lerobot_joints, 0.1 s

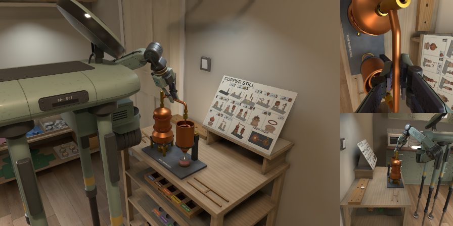R joints -91 109 35 131 -122 -98 34, 521 57 337, 43 1 -90, 90 1 43, 10. Torso joints 618. Base. Camera -162 -821 715, 56 74 -38, 80 -60 0
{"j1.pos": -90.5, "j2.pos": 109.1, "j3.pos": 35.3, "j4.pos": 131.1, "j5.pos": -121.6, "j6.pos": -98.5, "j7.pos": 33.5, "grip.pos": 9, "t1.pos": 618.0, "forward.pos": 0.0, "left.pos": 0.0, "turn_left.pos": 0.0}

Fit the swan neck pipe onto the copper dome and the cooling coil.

{"j1.pos": -90.5, "j2.pos": 108.7, "j3.pos": 35.6, "j4.pos": 131.7, "j5.pos": -121.2, "j6.pos": -98.3, "j7.pos": 33.3, "grip.pos": 0, "t1.pos": 618.0, "forward.pos": 0.0, "left.pos": 0.0, "turn_left.pos": 0.0}
